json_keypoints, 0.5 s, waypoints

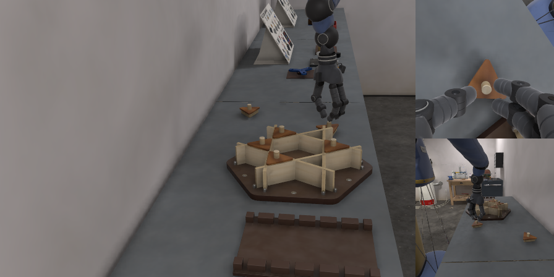R 499 -358 65, -4 7 -100, -56 82 8, 21, tips 0 -23 177, 15 21 178, -15 21 178. Camera 831 1173 669, 6 -91 -40, -100 -3 -7
{"arm": {"points": [503.7, -366.1, 184.6, 510.5, -375.3, 63.3, 487.2, -341.2, 66.5], "thumb": [0.0, -22.7, 176.8], "index": [15.2, 21.3, 177.7], "middle": [-15.2, 21.1, 177.9]}}

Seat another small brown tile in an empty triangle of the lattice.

{"arm": {"points": [505.4, -362.6, 159.9, 511.8, -373.0, 38.7, 488.5, -338.3, 41.8], "thumb": [0.0, -22.9, 176.7], "index": [15.2, 21.0, 177.6], "middle": [-15.2, 21.5, 177.7]}}
